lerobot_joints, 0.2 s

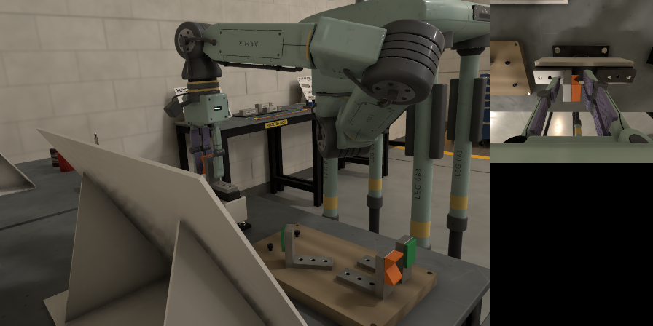R joints -57 114 64 121 56 98 -75, 566 -76 139, 0 0 -100, 4 -100 0, 40. Torso joints 590. Base. Camera 934 523 315, -59 -77 -24, -78 62 -7
{"j1.pos": -56.5, "j2.pos": 113.6, "j3.pos": 64.1, "j4.pos": 121.0, "j5.pos": 56.4, "j6.pos": 97.9, "j7.pos": -74.5, "grip.pos": 34, "t1.pos": 589.7, "forward.pos": 0.0, "left.pos": 0.0, "turn_left.pos": 0.0}

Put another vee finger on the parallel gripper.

{"j1.pos": -56.5, "j2.pos": 114.2, "j3.pos": 63.2, "j4.pos": 120.1, "j5.pos": 55.5, "j6.pos": 98.6, "j7.pos": -74.2, "grip.pos": 39, "t1.pos": 589.8, "forward.pos": -0.1, "left.pos": 0.1, "turn_left.pos": 0.0}
